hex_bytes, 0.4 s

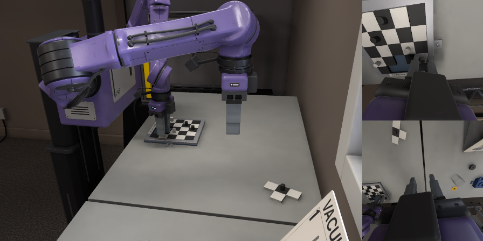R 99 320 652, 0 100 0, -13 0 -99, 36. L -85 537 1061, 0 100 0, -49 0 -87, 21. Base. Camera 1423, -2 43 90, 100 4 0

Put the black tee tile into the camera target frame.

9CB6E39BB7F77F847D9E38D24795D28008008009CF800800800
